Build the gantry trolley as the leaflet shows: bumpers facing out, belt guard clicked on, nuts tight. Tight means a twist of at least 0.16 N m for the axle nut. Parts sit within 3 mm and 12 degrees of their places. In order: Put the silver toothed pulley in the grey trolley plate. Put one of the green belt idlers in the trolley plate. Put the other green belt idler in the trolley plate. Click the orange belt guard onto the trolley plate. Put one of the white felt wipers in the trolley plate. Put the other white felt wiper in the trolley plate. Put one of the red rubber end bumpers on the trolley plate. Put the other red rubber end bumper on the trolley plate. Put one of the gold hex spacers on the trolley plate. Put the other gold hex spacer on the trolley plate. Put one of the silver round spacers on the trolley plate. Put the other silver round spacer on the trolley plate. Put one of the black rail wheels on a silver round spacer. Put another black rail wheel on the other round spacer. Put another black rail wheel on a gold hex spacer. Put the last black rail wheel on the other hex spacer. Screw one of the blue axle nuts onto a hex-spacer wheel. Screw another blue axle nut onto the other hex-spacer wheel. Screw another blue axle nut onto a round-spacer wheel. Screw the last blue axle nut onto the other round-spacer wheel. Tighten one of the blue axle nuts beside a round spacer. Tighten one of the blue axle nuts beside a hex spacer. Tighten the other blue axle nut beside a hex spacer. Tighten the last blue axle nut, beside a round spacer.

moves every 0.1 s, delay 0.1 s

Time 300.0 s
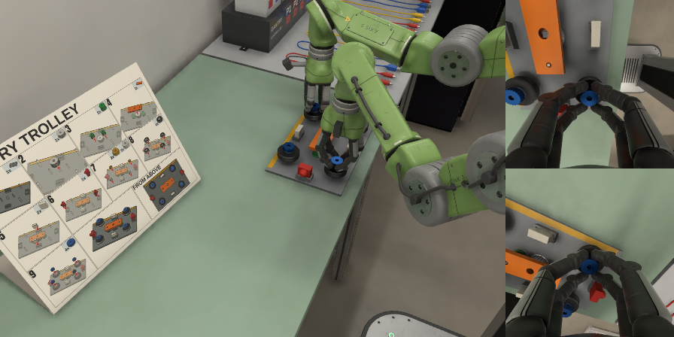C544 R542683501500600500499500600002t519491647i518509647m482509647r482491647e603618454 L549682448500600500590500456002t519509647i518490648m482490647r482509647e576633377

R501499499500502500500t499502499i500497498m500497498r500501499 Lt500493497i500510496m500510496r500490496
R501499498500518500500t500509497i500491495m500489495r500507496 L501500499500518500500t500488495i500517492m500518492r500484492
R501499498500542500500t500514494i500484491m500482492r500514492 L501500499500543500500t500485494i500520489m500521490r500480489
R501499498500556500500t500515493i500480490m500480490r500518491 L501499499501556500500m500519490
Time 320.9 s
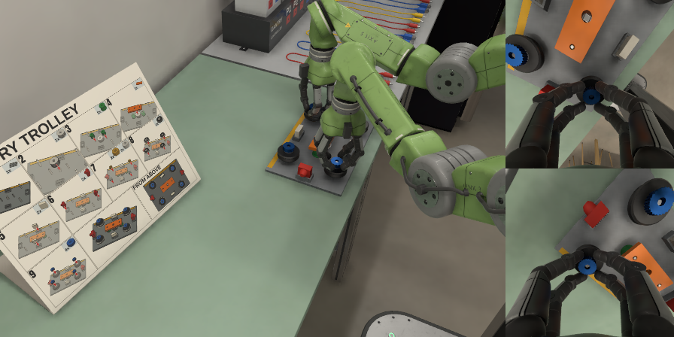C544 R541683500499600501534501406020t518482647i518518647m482517646r482483647e603628454 L548682448499600500600501507019t519518647i518483647m482483647r482517647e576626376

Rt500501500m500501500
Ri500499500r500500499
R501499499i500499500r500501500 L500498499t500499500
R501490499t500501500r500502500 L500490499
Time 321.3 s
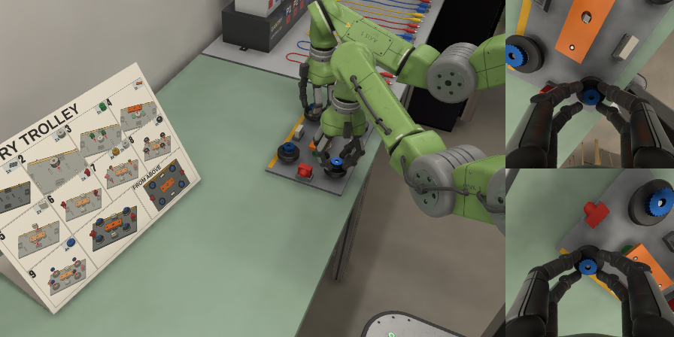C544 R541683500499600501535501406022t518481647i518519647m482518647r482479647e603628454 L548682448499600500600501507021t518519647i518482647m482482647r482518647e576626376

R502479500r500503500 L499481497
R512471511 L492476485
R525469525 L482476470
R531470533e502494509 L474482458e498492475
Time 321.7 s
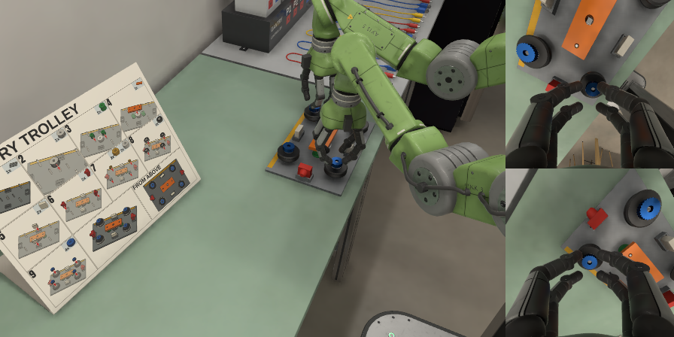C544 R545674504499600501535501406021t518482647i518519647m482518647r482481647e605625456 L545674444499600501600501507020t518518647i518482647m482482647r482518647e575624372

R531475533 L469489452
R526481527 L467493449
R519486519500501499500 L466493448
R510492510 L467492447
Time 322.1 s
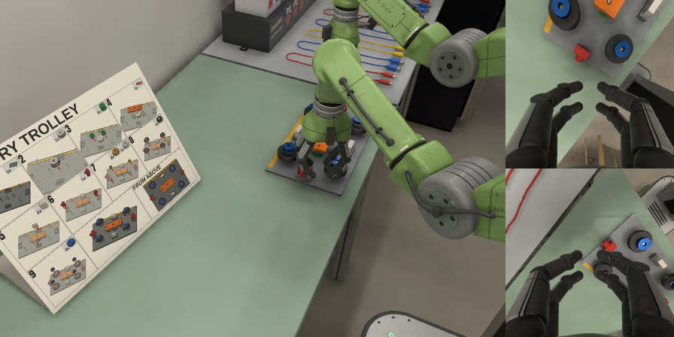C544 R557665517499600500534501406020t518482647i518519647m482518647r482481647e607622461 L532669424499600501600501507020t518518647i518482647m482482647r482518647e576619360

R504496503 L475494458
L488497478
hold
hold
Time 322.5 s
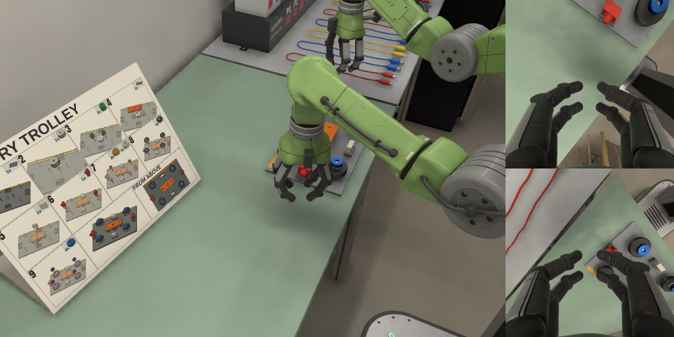C544 R558663519499600501534501406020t518482647i518519647m482518647r482481647e607621462 L523667410500600501600500507020t518518647i518482647m482482647r482518647e577608355

hold
Re501493499 Le501493499
R501499498
R501499498500500500500 L501499497500494500500
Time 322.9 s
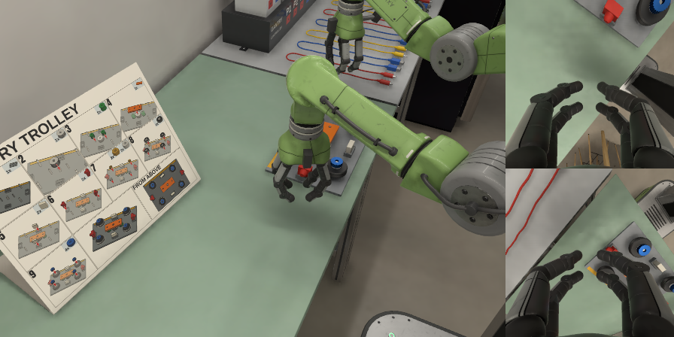C544 R558663519500600501534501406020t518482647i518519647m482518647r482481647e607620462 L523667411499600500600501507020t518518647i518482647m482482647r482518647e577608355

Re499499501 L499499495500479500500e500513500
R501499499 L495499491501466500500
L489497482500460500500
L484495473500459500500
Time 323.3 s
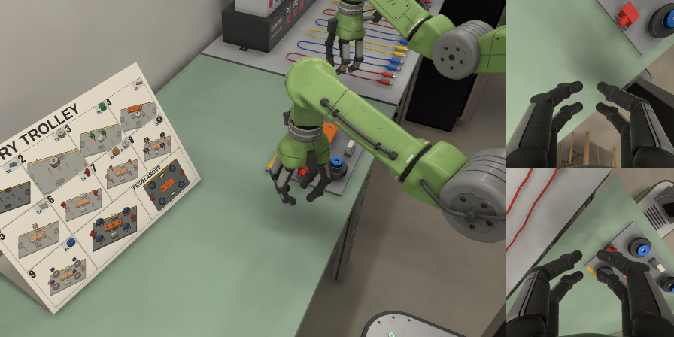C544 R558663519500600500534501406020t518482647i518519647m482518647r482481647e607619462 L522667408499600501591500541020t518518647i518482647m482482647r482518647e577612354

L479495464500459500500
L475494457500461500500
L472493453500465500500
L472493451499469500500
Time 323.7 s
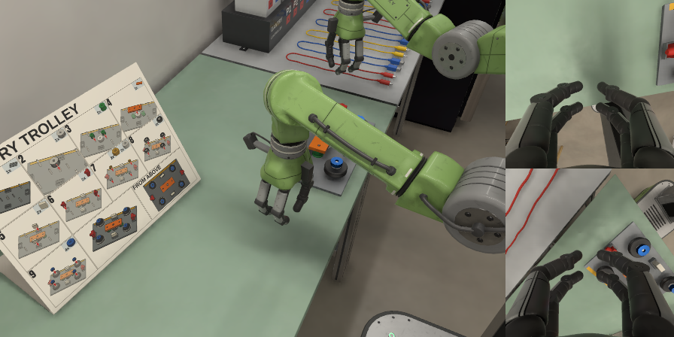C544 R558663519500600500534501406020t518482647i518519647m482518647r482481647e607619462 L512665392499600501552500586020t518518647i518482647m482482647r482518647e576612351

L473492452499473501500
L474491456499477501500
L477492462499481500500
L482494471499487500500
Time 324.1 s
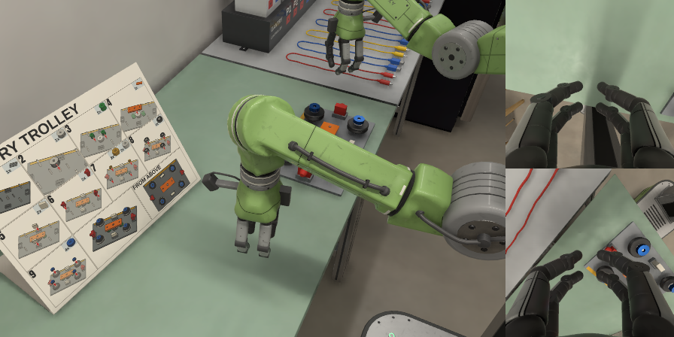C544 R558663519500600500534501406020t518482647i518519647m482518647r482481647e607619462 L500661373499600500515500599020t518518647i518482647m482482647r482518647e572611349

L491497485499494501500
L498499496
hold
hold
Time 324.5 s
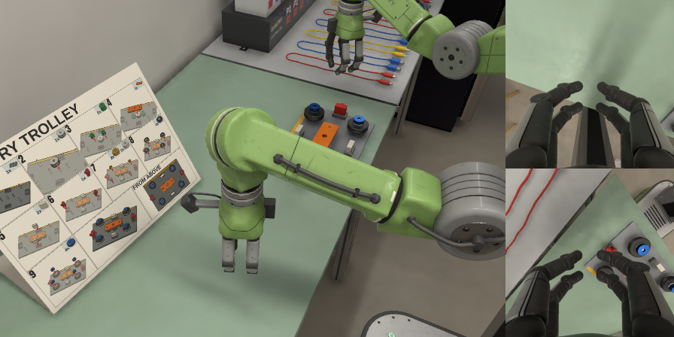C544 R558663519500600501534501406020t518482647i518519647m482518647r482481647e607619462 L496660367499600500506500600020t518518647i518482647m482482647r482518647e571611348

hold
Le496507501
Re499499501 L500500500e497508501
hold
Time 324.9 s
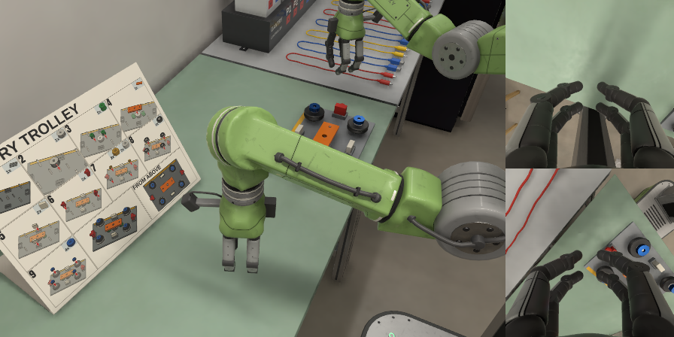C544 R558663519500600501534501406020t518482647i518519647m482518647r482481647e607619462 L496660367499600499506501600020t518518647i518482647m482482647r482518647e570613348

hold
hold
hold
hold
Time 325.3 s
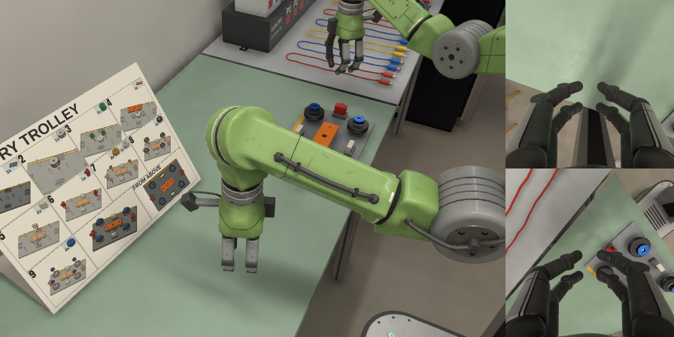C544 R558663519500600501534501406020t518482647i518519647m482518647r482481647e607619462 L496660368499600499506501600020t518518647i518482647m482482647r482518647e570613349

hold
hold
hold
hold
